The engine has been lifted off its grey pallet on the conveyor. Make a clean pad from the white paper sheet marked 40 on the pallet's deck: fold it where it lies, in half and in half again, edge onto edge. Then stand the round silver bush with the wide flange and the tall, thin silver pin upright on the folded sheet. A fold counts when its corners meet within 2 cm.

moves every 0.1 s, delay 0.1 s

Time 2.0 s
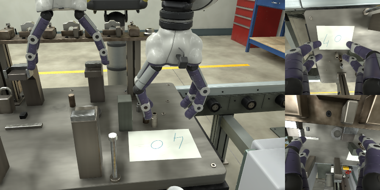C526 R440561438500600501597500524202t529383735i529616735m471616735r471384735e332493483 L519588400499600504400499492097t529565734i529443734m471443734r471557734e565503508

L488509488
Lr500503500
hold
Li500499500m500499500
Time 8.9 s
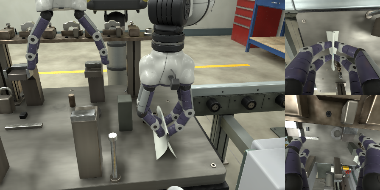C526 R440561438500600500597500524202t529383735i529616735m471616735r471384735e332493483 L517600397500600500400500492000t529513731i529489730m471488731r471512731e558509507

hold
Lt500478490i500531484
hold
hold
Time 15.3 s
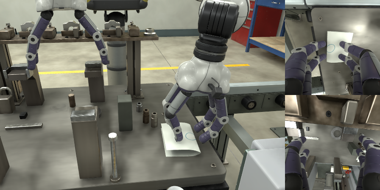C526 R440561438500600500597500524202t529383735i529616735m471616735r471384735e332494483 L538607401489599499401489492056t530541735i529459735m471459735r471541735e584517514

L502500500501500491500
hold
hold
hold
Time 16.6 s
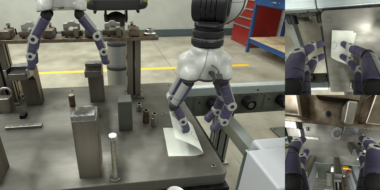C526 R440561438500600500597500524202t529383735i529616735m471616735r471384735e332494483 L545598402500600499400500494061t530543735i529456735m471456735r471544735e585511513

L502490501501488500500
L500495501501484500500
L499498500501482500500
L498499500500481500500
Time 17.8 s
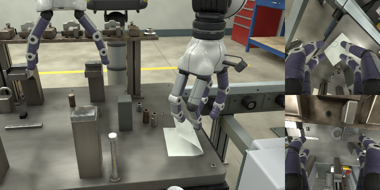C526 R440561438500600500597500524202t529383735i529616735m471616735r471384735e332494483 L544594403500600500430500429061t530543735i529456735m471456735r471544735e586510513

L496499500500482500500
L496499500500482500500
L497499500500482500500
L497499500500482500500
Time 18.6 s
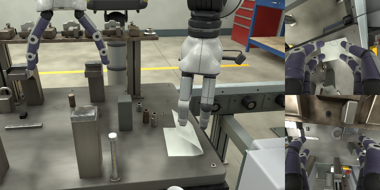C526 R440561438500600500597500524202t529383735i529616735m471616735r471384735e332494483 L540593402500600500478500402061t530543735i529456735m471456735r471544735e584510512

L497499500500482500500
L497499500500483500500
L498500500500490500500
hold
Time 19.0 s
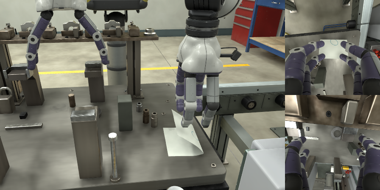C526 R440561438500600500597500524202t529383735i529616735m471616735r471384735e332494483 L539592402500600500503500400061t530543735i529456735m471456735r471544735e583510512

hold
hold
L500507498t500487500i500513500m500513500r500487500
L499514497
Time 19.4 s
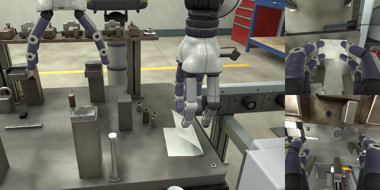C526 R440561438500600500597500524202t529383735i529616735m471616735r471384735e332494483 L539593402500600500504500400060t530543735i529457735m471457735r471543735e583510512

L498520496t500493499i500512499m500512499r500488499
L498519496t500492498i500511497m500511497r500488497
L497518497t500497500i500503500m500503500r500497500
L497517497499499500500t500492498i500510497m500511497r500490497
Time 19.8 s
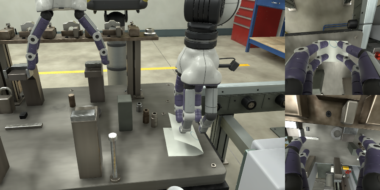C526 R440561438500600500597500524202t529383735i529616735m471616735r471384735e332494483 L538600401500600501504501400030t530528734i529473733m471473733r471527733e579513511

L496517498t500501501i500498501m500498501r500503501
L495515499
L496514500
L498512500
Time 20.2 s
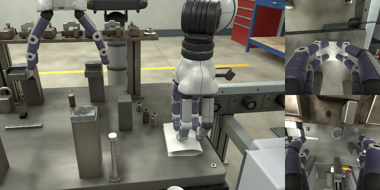C526 R440561438500600500597500524202t529383735i529616735m471616735r471384735e332494483 L537607400500600500505500400029t530528735i529473734m471473734r471528734e576516511

L499510500t500501500
L499508500
L500508499
L500507499
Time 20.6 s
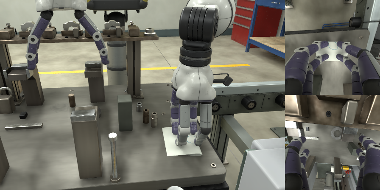C526 R440561438500600500597500524202t529383735i529616735m471616735r471384735e332494483 L536611400500600500505500400031t530529735i529472734m471472734r471529734e575518511

L500505500
hold
hold
L500497500
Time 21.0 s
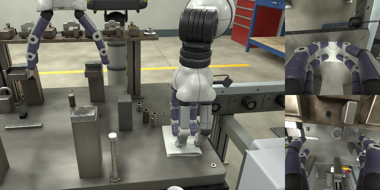C526 R440561438500600500597500524202t529383735i529616735m471616735r471384735e332494483 L536612400500600500505500400031t530528734i529472734m471472734r471529734e574518512

L500490500i500499501m500499501
L500483500e503496500
L500480500
L500481500
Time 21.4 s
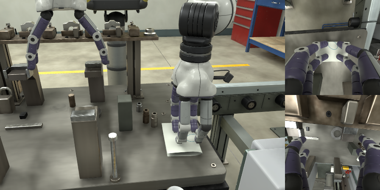C526 R440561438500600500597500524202t529383735i529616735m471616735r471384735e332494483 L536607400500600499505499400032t530529735i529471735m471471735r471529734e576517512

L500484500m500501499
L500490500
hold
hold
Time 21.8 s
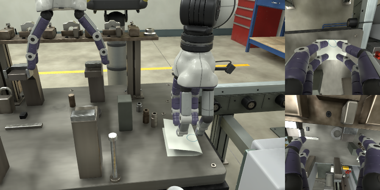C526 R440561438500600500597500524202t529383735i529616735m471616735r471384735e332493483 L536601400500600499505499400032t530529735i529471735m471472734r471529734e577515511

hold
L499499501
hold
L500500500
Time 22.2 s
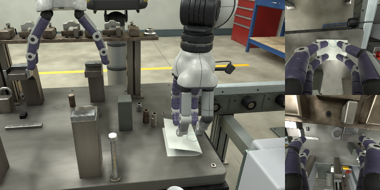C526 R440561438500600500597500524202t529383735i529616735m471616735r471384735e332493483 L536601400500600500505500400032t530529735i529471735m471472734r471529734e577515511

hold
Lt500504500i500497499m500496500r500504500
Lt500515500i500485499m500484500r500515500
Lt500523500i500477500m500476500r500523500
hold
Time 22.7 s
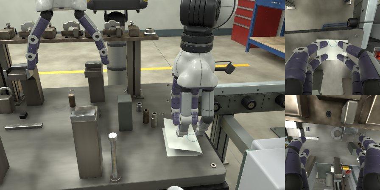C526 R440561438500600500597500524202t529383735i529616735m471616735r471384735e332493483 L536602400500600500505500400043t530535735i529466734m471466734r471534734e577514511

hold
Lm500497500
hold
L499501500
L498503501
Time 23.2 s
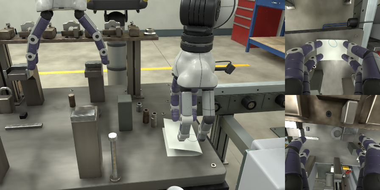C526 R440561438500600500597500524202t529383735i529616735m471616735r471384735e332493483 L536602400500600500505500400079t530553735i529448735m471447734r471552734e577514511

L497505502500501500500
L497506502
L497507501
L498509500
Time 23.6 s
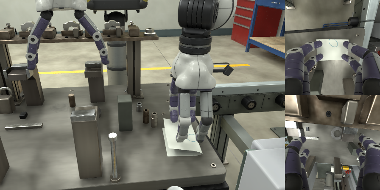C526 R440561438500600500597500524202t529383735i529616735m471616735r471384735e332493483 L535603401500600500504500400079t530553735i529448735m471447734r471553734e577515511

L499512500
L500514500
L500512500
L500510500
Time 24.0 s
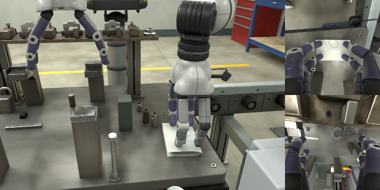C526 R440561438500600500597500524202t529383735i529616735m471616735r471384735e332493483 L535608401500600500504500400079t530553735i529448735m471447734r471553734e575517512

L500509500
L500510500
L500507500
hold
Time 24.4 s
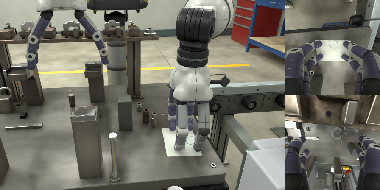C526 R440561438500600500597500524202t529383735i529616735m471616735r471384735e332493483 L534612401500600500504500400079t530553735i529448734m471447734r471552734e574519512

hold
L501503500t500490500i500509500m500509500r500491500
Lt500498500i500503500m500503500r500497500
L500502500t500496499i500507499m500506499r500494499
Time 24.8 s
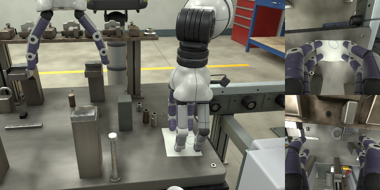C526 R440561438500600500597500524202t529383735i529616735m471616735r471384735e332493483 L535612401500600500504500400076t530550735i529449734m471449734r471551734e574519512

Lt500496499i500507499m500506499r500493499
hold
hold
Lt500497500i500504500m500503500r500496500
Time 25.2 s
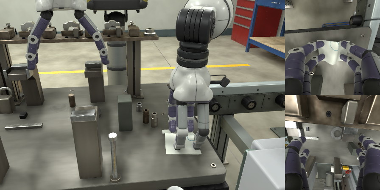C526 R440561438500600500597500524202t529383735i529616735m471616735r471384735e332493483 L534612401500600500504500400062t530544734i529457734m471457733r471543733e574519512

Li500504500m500503500
Lt500496500i500505500m500504500r500495500
Lt500496499i500506499m500505499r500494499
Lt500495499i500506499m500505499r500494499
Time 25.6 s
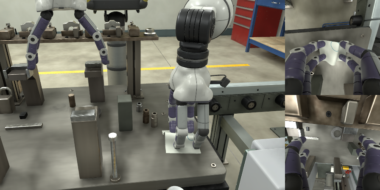C526 R440561438500600500597500524202t529383735i529616735m471616735r471384735e332493483 L534612401500600500504500400054t530540734i529461733m471461733r471539733e574519512

Li500506499m500505499r500495499
Lt500497500m500504500r500496500
Lt500497500i500504500m500503500r500497500
Lt500497500i500503500m500503500r500497500
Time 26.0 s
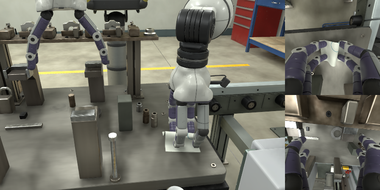C526 R440561438500600500597500524202t529383735i529616735m471616735r471384735e332493483 L535612401500600500504500400043t530535733i529467733m471467732r471533733e574519512

Lt500497500i500503500m500503500r500497500
Lt500497500i500503500m500503500r500497500
Li500503500m500503500r500497500
Lt500497500i500503500m500503500r500497500
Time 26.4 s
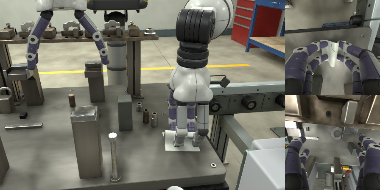C526 R440561438500600500597500524202t529383735i529616735m471616735r471384735e332493483 L535612401500600500504500400034t530531733i529471733m471471732r471529733e574519512

Li500503500m500503500r500497500
Lt500497500i500503500m500503500r500497500
Lt500497500i500505499m500504500r500495499
L500499500t500496500i500506499m500505500r500494499
L500497500t500496499i500506499m500505499r500494499
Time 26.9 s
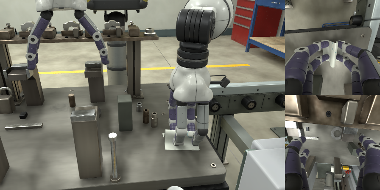C526 R440561438500600500597500524202t529383735i529616735m471616735r471384735e332493483 L535612401500600500504500400025t530526733i529476732m471476732r471524732e574519512

L500496500t500496499i500505499m500505499r500495499
L500496500t500496499i500504499m500505499r500496499
L500496500
L500496500t500497500i500503500m500503500r500497500
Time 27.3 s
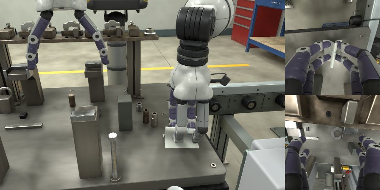C526 R440561438500600500597500524202t529383735i529616735m471616735r471384735e332493483 L535611401500600500504500400014t530521732i529482731m471481731r471519731e575519512

L500497500
Lt500498500i500503500m500502500r500497500
Lt500497500i500503500m500503500r500497500
hold
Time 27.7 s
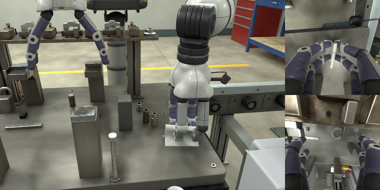C526 R440561438500600500597500524202t529383735i529616735m471616735r471384735e332493483 L535610401500600500504500400009t530519732i529484731m471484731r471516731e575518512

Lt500497500i500503500m500503500r500497500
Lt500499500i500501500m500501500r500499500
Lt500501501i500499501m500499501r500502501
Li500498501m500498501
L500498500t500493498i500509497m500509497r500491497
L500497500t500483493i500523489m500523489r500476489
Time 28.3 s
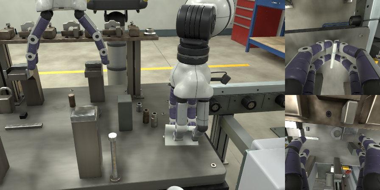C526 R440561438500600500597500524202t529383735i529616735m471616735r471384735e332493483 L535610401500600500504500400005t530517733i529486732m471485732r471515732e575518512

L500495500t500477489i500532483m500532483r500467483
L500495500t500478489m500532483
L500495500i500531484
L500495500
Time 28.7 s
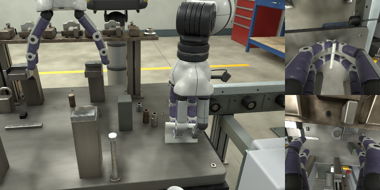C526 R440561438500600500597500524202t529383735i529616735m471616735r471384735e332493483 L534608401500600500504500400000t530513732i529489731m471487731r471512731e576517512

L501495500
L501495500
L500496500
L499496499
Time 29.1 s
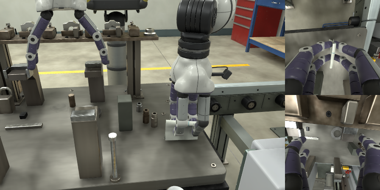C526 R440561438500600500597500524202t529383735i529616735m471616735r471384735e332493483 L535606401500600500504500400000t530513732i529489731m471487731r471512731e576517512

L499497500
L500498500
hold
hold
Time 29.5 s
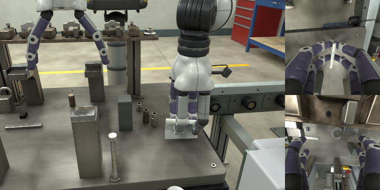C526 R440561438500600500597500524202t529383735i529616735m471616735r471384735e332493483 L535604401500600500504500400000t530513732i529489731m471487731r471512731e576516511

hold
L500495500497500500500
L500489499494500500500
L501486499492500499500
L501488497490500500500
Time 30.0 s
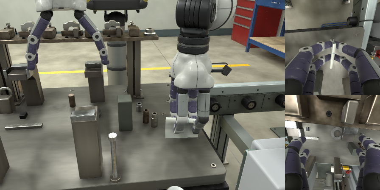C526 R440561438500600500597500524202t529383735i529616735m471616735r471384735e332494483 L535602400500600496504495400000t530513732i529489731m471488731r471512731e581516513

L500494494486500500500
L501498491483500500500
L500500490481501500500
L501501489480501501500
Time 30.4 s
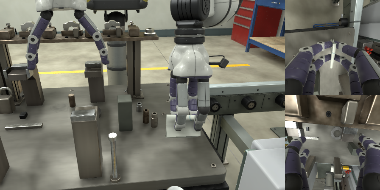C526 R440561438500600500597500524202t529383735i529616735m471616735r471384735e332494483 L535599397503597476504476403000t530513732i529489731m471488731r471512731e595518518

L501503489480501501500
L501504489481501501500t500478489
L500507492483501501500
L500509495486500501500
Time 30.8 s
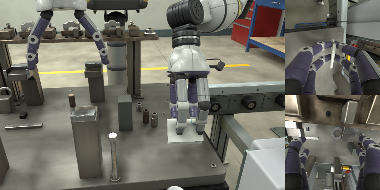C526 R440561438500600500597500524202t529383735i529616735m471616735r471384735e332494483 L535599391503587451503450413000t529513732i529489731m471488731r471512731e607524525

L500513501491500500500r500467483
L500515505i500531484m500532484
L500515508
L500513509
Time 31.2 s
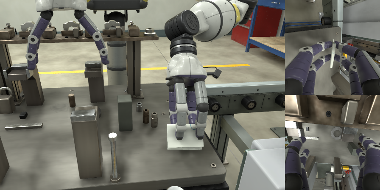C526 R440561438500600500597500524202t529383735i529616735m471616735r471384735e332494483 L535603391503580439503439421000t529513732i529489731m471488731r471513731e611530529

L500510509
L500509509
L500507506
hold
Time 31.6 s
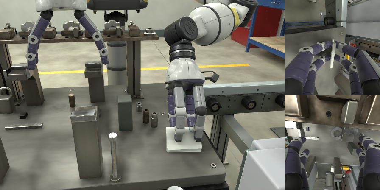C526 R440561438500600500597500524202t529383735i529616735m471616735r471384735e332493483 L535608394503579439503439421000t529513732i529489731m471488731r471513731e613533532

hold
hold
Lt500480491i500528486m500528486r500471485
Lt500492497i500512495m500513495r500486494
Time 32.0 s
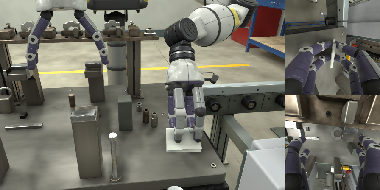C526 R440561438500600500597500524202t529383735i529616735m471616735r471384735e332493483 L535609395503579439503439421000t529513732i529489731m471488731r471513731e613533532

Lt500505501i500494502m500495502r500504501
Lt500510502i500487503m500488503r500511503
Lt500512503i500485504m500486504r500513504
Lt500507502i500491502m500491502r500509502
Lt500501501i500498501m500498501r500502501
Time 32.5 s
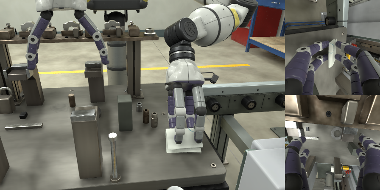C526 R440561438500600500597500524202t529383735i529616735m471616735r471384735e332493483 L535609395503579439503439421022t529524735i529476734m471476735r471523735e613533532

Lt500499500
L500500501503500500500m500501500r500499500
L500500503508500501500
L500499503510500501500
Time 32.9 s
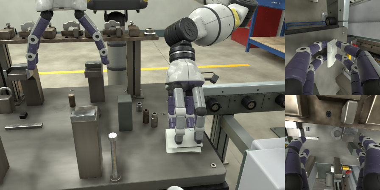C526 R440561438500600500597500524202t529383735i529616735m471616735r471384735e332493483 L535609395502581442503442419022t529524735i529476735m471476735r471524735e613533532

hold
hold
hold
hold
L500498501507500500500t500511500i500489500m500489500r500511500
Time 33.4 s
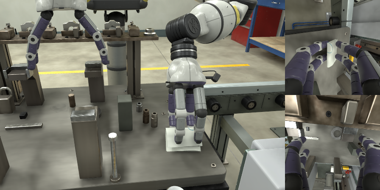C526 R440561438500600500597500524202t529383735i529616735m471616735r471384735e332493483 L535609396502585448503448415022t529524735i529476735m471476735r471524735e611531529

L500497501513500500500t500518500i500482500m500482500r500518500
L499496501516500501500
L500498503517500501500
L500498503517500500500i500496500
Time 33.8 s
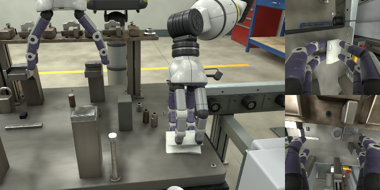C526 R439561438500600500597500524202t529383735i529616735m471616735r471384735e332493483 L535608397501592460503460408053t529540735i529462735m471462735r471539735e605527525

L499498502516500500500
L499498503516499500500
L500498503516499499500
L500498505514500499500
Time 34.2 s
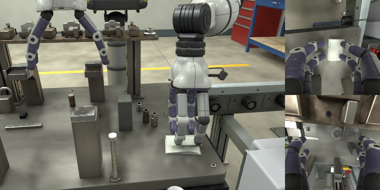C526 R440561438500600500597500524202t529383735i529616735m471616735r471384735e332493483 L535608400499599483504483402058t529542735i529458735m471458735r471542735e592522518

L499498505511500499500
L500499503507499499500
hold
hold
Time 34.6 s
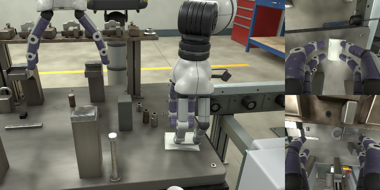C526 R440561438500600500597500524202t529383735i529616735m471616735r471384735e332493483 L534608402498600500504500400058t529542735i529458735m471458735r471542735e578518512

hold
L500497499t500493500i500506500m500507500r500493500
L500496497t500487500i500512500m500513500r500487500
L500495496t500487500i500512500m500513500r500487500
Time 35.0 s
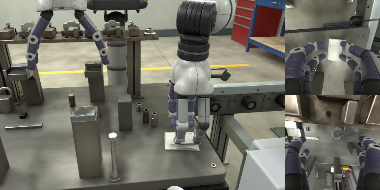C526 R440561438500600500597500524202t529383735i529616735m471616735r471384735e332493483 L535607402500600500504500400055t529540735i529459735m471459735r471540735e577517512

L500496496t500487500i500512500m500513500r500487500
L500497496t500494500i500511500m500506500r500494500
L501499496t500495500i500506500m500506500r500494500
L500500496499500499500t500499499i500501499m500502499r500498499
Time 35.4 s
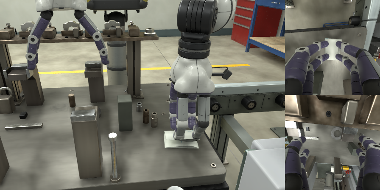C526 R440561438500600500597500524202t529383735i529616735m471616735r471384735e332493483 L535606401499600500504500400023t529523735i529474735m471475735r471525735e575516511

L501501496t500489496i500513495m500516494r500484494
L500501496t500481492i500526489m500527488r500473488
L500502496500500500500t500480492i500528488m500528488r500472488
L499505497t500490496i500514494m500515494r500484494
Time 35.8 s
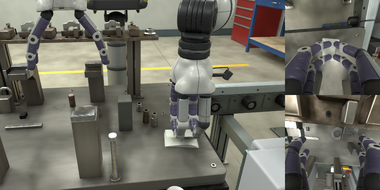C526 R440561438500600500597500524202t529383735i529616735m471616735r471384735e332493483 L535606399500600500504500400000t529512731i529489730m471489730r471511730e573515511

L500508499t500496499i500506498m500508497r500492497
L501511500t500499500i500502500m500504499r500496499
L500511500t500501501i500499501m500501500r500499500
L499509500t500502502i500497502m500499502r500501502
